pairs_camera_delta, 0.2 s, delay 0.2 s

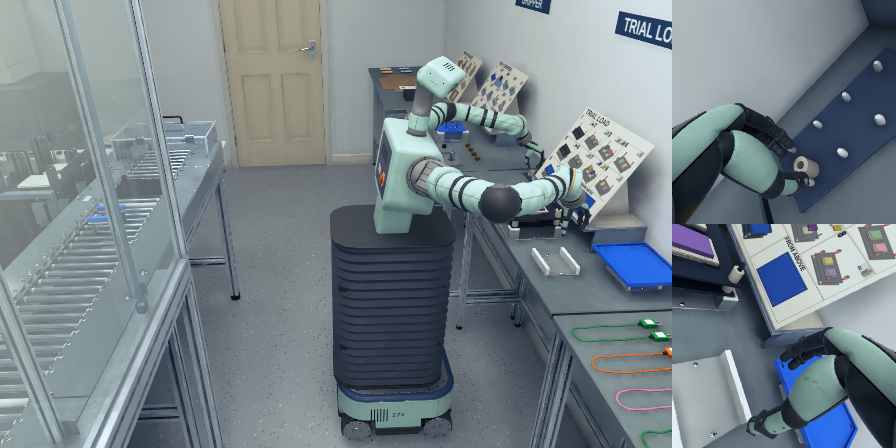R 688 12 1508, 3 88 47, 83 -28 48, 66, tips 13 0 105, 18 78 105, 3 78 105. L 829 -244 2176, 2 89 46, -100 4 -2, 28, tips 12 -19 104, 18 -60 105, 4 -60 105. Base. Camera 877, -3 -88 -47

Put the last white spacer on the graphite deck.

R: position x=+0 y=+0 z=+0 grip=+1 thumb thumb_x=+0 thumb_y=+0 thumb_z=+0 index index_x=+0 index_y=+0 index_z=+0 middle middle_x=+0 middle_y=+0 middle_z=+0 | L: position x=+1 y=+4 z=+1 rotation rx=+0.0 ry=+0.1 rz=+0.0 grip=+1 thumb thumb_x=+0 thumb_y=+0 thumb_z=+0 index index_x=+0 index_y=+0 index_z=+0 middle middle_x=+0 middle_y=+0 middle_z=+0 | base forward=+0 left=+0 turn_left=+0.0
